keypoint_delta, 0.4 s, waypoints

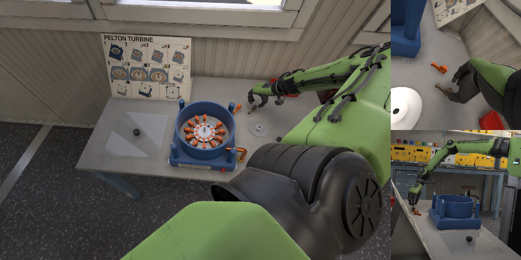R 297 616 553, 9 99 8, -71 0 70, 28, tips 15 25 125, 24 69 125, 6 69 125, -10 40 66. Base. Head -37 57. Camera 674, 0 84 54, 100 0 0

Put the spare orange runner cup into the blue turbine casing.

R424481508502500495497500503t499500500i500500500m500499500r500500500 B500500500
